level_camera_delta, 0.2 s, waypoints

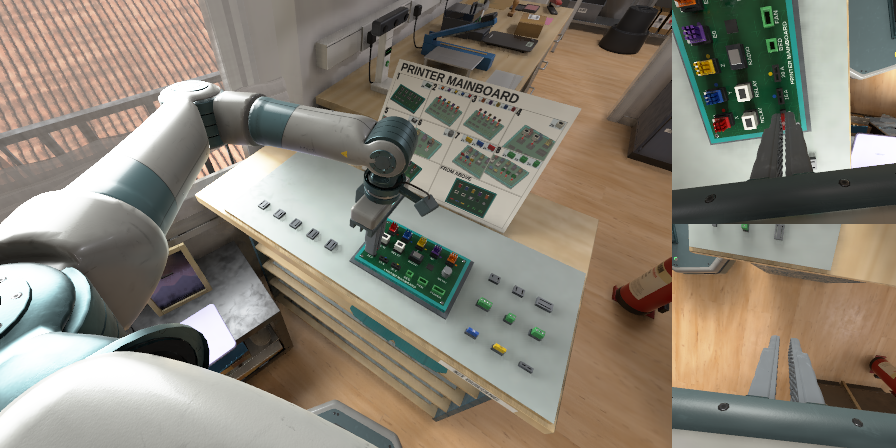R 594 336 174, 0 100 0, 58 0 81, 13. L 79 526 365, 0 100 0, -59 0 -81, 5. Base. Camera 1423, 0 78 63, 100 0 0

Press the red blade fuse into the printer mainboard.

R500500500 L500509500500500500495 B500500500
